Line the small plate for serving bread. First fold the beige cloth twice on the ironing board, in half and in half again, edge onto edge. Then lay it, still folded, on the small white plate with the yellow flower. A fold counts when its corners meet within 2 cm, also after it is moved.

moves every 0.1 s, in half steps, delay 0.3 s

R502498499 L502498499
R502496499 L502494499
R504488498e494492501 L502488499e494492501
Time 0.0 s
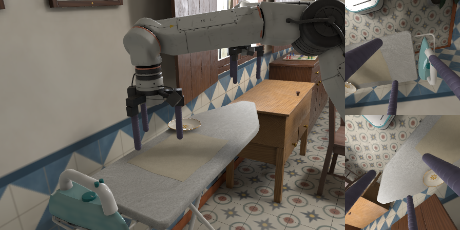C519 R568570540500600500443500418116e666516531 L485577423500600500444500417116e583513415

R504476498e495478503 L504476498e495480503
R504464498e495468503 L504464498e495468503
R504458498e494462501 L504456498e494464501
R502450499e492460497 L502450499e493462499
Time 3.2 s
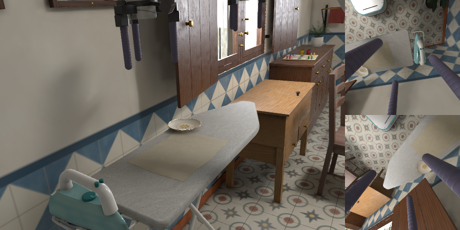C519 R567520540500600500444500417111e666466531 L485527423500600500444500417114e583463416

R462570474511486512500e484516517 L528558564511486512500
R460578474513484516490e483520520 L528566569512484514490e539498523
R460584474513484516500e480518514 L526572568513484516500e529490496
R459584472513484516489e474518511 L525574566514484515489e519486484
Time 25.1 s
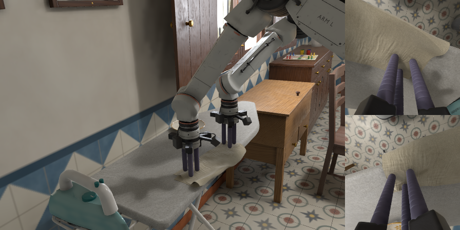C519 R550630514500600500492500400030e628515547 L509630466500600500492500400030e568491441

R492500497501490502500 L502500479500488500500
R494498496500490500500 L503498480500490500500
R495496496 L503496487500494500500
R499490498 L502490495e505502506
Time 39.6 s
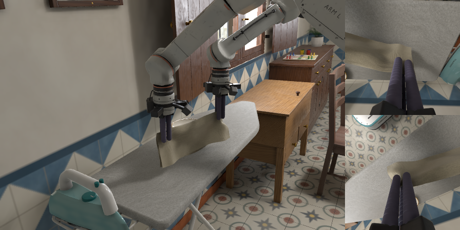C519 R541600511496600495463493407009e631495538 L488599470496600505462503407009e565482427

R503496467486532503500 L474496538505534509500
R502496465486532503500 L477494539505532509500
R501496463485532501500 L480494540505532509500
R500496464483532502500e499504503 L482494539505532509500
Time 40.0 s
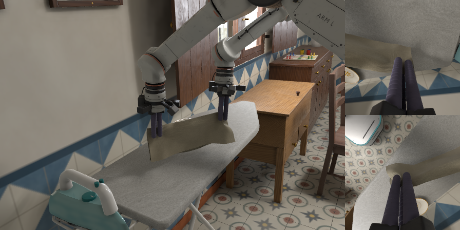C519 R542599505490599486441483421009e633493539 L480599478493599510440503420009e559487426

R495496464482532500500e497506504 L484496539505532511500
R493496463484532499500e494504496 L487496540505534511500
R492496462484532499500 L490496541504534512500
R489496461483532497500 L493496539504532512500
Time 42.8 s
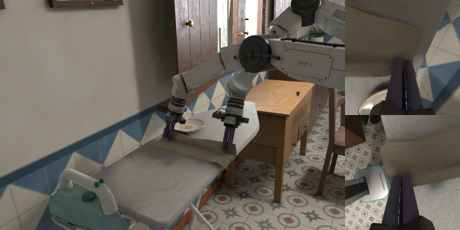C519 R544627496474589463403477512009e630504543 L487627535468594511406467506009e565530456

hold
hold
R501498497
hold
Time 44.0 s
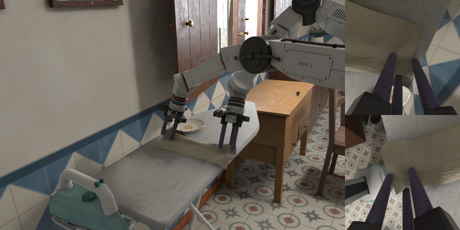C519 R546626498474589463403477512044e631503544 L489626537468594510406467506044e566531457

R514456513503498501500 L521434492500496500500e494452488
R514448515504496500500 L518420473502490495500e487434475
R514454511513486500500 L507418452502486490497e485432467
R509474500524474499500 L490432429502482486500
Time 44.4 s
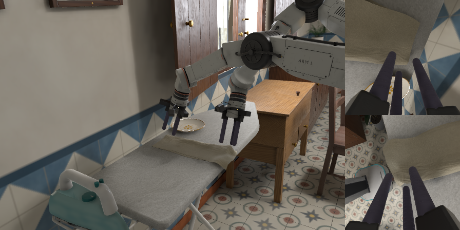C519 R548621501474589463403477512045e635500546 L491620540468594511406467506045e567528457

R506492490532466497503 L477450411502480486500
R508498485534462496500 L468462402502478486500
R513498482533460494500e466478446 L470474397501478484500
R518496482530460493500 L476484396499478485500
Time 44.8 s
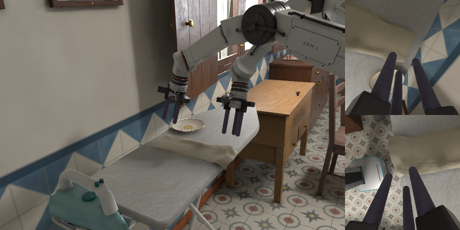C519 R550614503479593471403477495045e638492542 L491604528473596509404474495042e565510450

R518498482529460492500 L480490396499478485500
R517498480528460488500 L480494396499478485500
R514498479528460488500 L479496394497476486500
R512498480525458492503 L482496395497478486500
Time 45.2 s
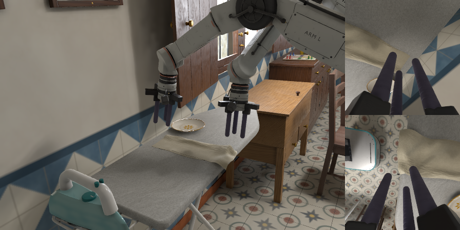C519 R553614499489599490409486461048e631485529 L485599506483598506404485478042e559498437

R512500480521456498500e484498463 L484496398498480487500
R510502479518456504500e492496471 L487496404496480488500
R509506478517456507500e493492468 L491496417495482491500
R505506479515458508500 L493496434496486493500
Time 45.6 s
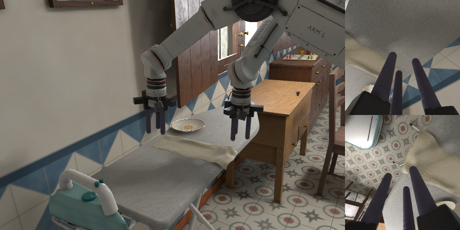C519 R556614495496600508426502433048e626482516 L480598483493600503408495462042e553492425

R504506482514464506500 L498498456497492495500
R504506487513470504500 L499498480
R503504489508480503500
hold
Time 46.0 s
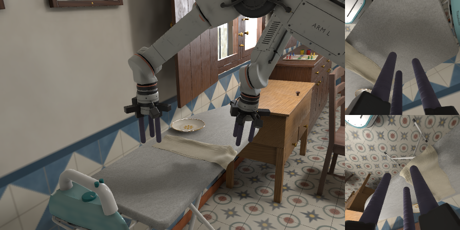C519 R557615490487598518451509413051e624480508 L477598466499600501413500451042e550490415

R503498501501498502500
hold
R504498500500500500500
R502500499502498504500
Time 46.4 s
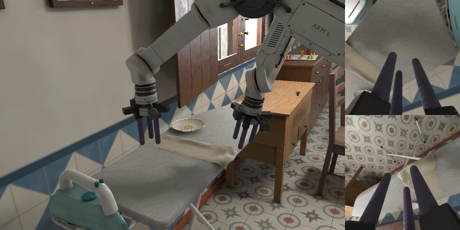C519 R557616488484596521462513409051e623478503 L477598465500600500413500451042e550490414

R499506498510494511500e493496463
R501508497511492512500e491500469
R503504496506494508500e495510512
Re495520547 L504498500
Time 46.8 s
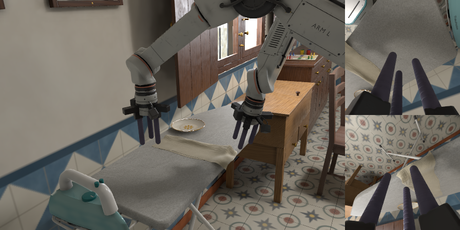C519 R556616488481595523463514408051e624478501 L477598465500600500413500451042e550490414

Re494524559
R504498503e495528561
Re495530556
Re496534558
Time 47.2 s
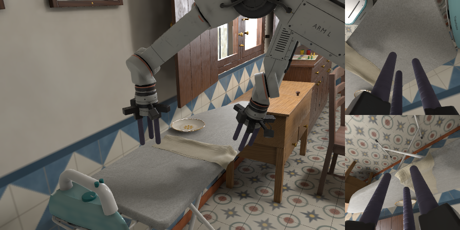C519 R556618488475593526465517408051e623479501 L477598464500600500413500451042e550490414

Re496538558
R502504499505496506503e491526527
R497514499518488518500e480506470
R497524495527482527504e465502428
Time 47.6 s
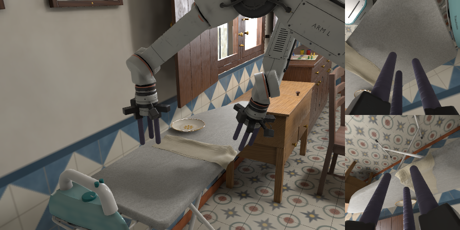C519 R556617488476593526465517408051e622484513 L477598465500600500413500451042e550490414

R496528488531482529500e458516423
R495530487531482529503e452544446
R495532487530484532500e446570469
R496532488526486534500e444586479
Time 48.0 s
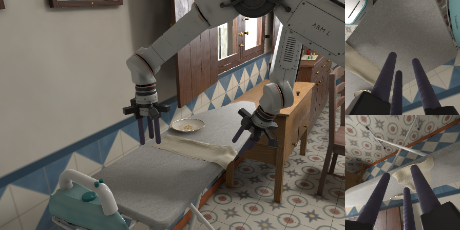C519 R555621487460584536471526408055e619486509 L477598465500600500413500451042e550489414

R498536487524488533500e447598484
R496536493522490529500e455600491
R492532502517496525500e467592501
R491522505511498517503e480568506
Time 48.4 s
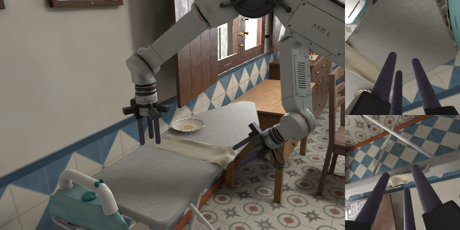C519 R554629484438564546474539411058e607499500 L477599465500600500413500451042e550490414

R497510504
hold
hold
hold
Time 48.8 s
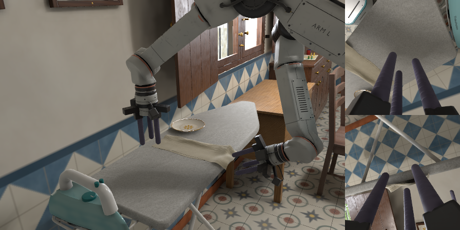C519 R552635484428548549471544415061e600518499 L477599464500600500413500451042e550490414

hold
hold
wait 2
R505498504
hold
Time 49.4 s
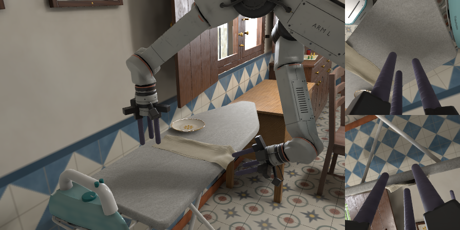C519 R552635484428548549471544415061e600519499 L477599465500600500413500451042e550490414

hold
hold
R511480508e508498529
R517464516e517494559
R520458521e522494570
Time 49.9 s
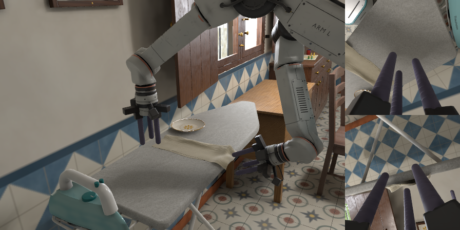C519 R552635484428548549471544415061e600518500 L477598465500600500413500451042e550490414

R519460520e523496567
R511474512e515500537
Re505502513
hold
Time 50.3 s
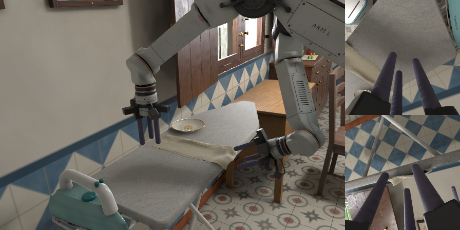C519 R555629487428548549471544415061e603517510 L477598465500600500413500451042e550490414

hold
hold
hold
R497516504e499532516
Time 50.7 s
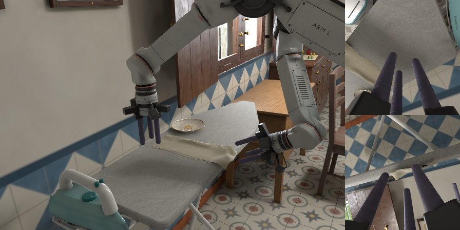C519 R556626489428548549471544415061e605516515 L477598465500600500413500451042e550490414

R488530506e500556531
R480528514e503544532
R474514520500500500497e504520516
R472502521e505502511
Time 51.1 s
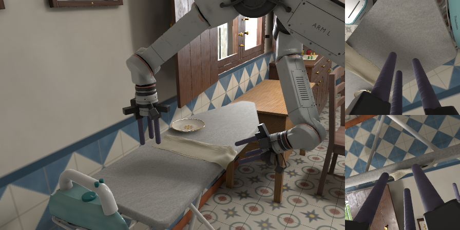C519 R555628489428548550471544415061e605519516 L477598465500600500413500451042e550490414

R476496519500500500479e507498514
R486496512e505498509
R499500503500500500465
R504496498
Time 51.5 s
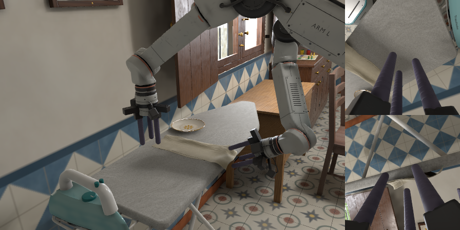C519 R549632493428548550471544415061e606524520 L477599465500600500413500451042e550490414

R504492498500500500460
R503490501500500500464
R502490504498500501490
R500490504499500503492
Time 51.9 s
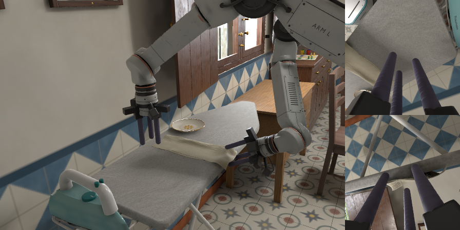C519 R547632494428548550471544415052e606524521 L477599465500600500413500451042e550490414

R499490503501500502492
R498490505501500502495
R500490504501500502495
R500492504501502502495
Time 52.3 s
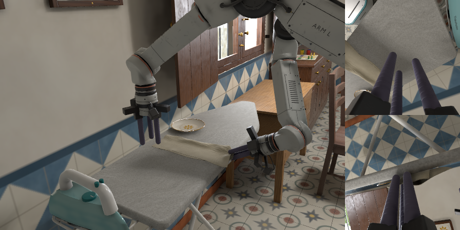C519 R547631494428549549471543415009e607522521 L477598464500600500413500451042e550490414

R501494502
hold
hold
hold
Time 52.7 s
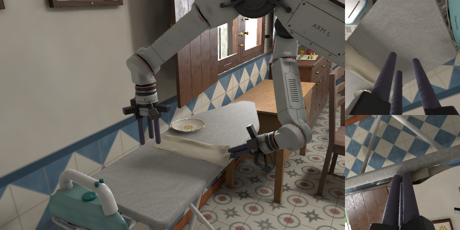C519 R547629494428548550470544415009e607521522 L477598465500600500413500451042e550490414

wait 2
R503500501500500500516 L519496506500510500500
R503502501500500500536 L537498515500520500500
R504506498 L554500522500530500500
R507514492500498500537 L563504526500538500500
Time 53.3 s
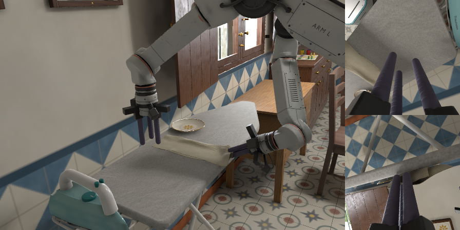C519 R547629494428548550470544415009e607521521 L477598465500600500413500451042e550490414

R518512486 L567508531500544500500
R532506479500500500505 L573510532500546500503
R541496475 L576510535500548500500
R544488473e495502491 L577514537500548500500
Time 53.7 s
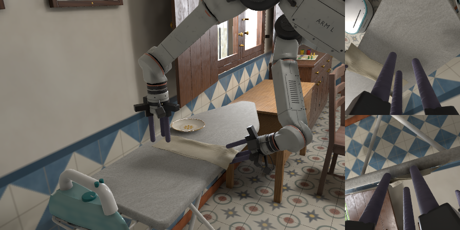C519 R548631494428548550470544415055e606523521 L487599469500600500404500471042e553485414

R536486477e497500495 L575518538500548500500
R524488485e499498498 L574520539500548500500
R512492494 L573524541500546500500
R505496497 L573526541500546500500
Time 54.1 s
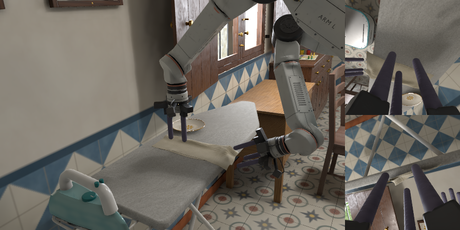C519 R555630489428548550471544415060e605524518 L503602477500600500400500507045e557482415

L575528540500542500500
L573530541502534499503
L567538540502520499500
L558544535
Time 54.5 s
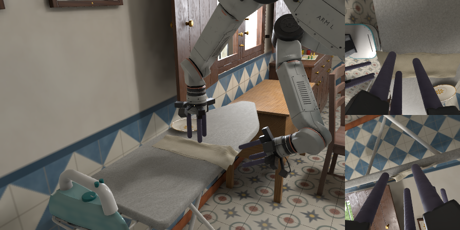C519 R558629486428548550471544415060e604523517 L519608486500600500409500542045e559482419

L544538529
L531528520
L518514509
hold
